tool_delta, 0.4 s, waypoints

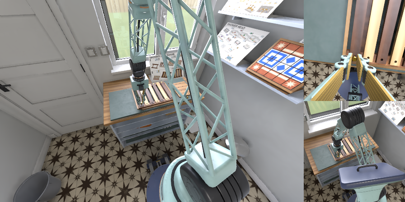R -92 648 594, -1 100 -1, 95 1 32, 14. Camera 749, 0 74 68, 100 0 0

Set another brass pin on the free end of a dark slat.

R500500512500500500486
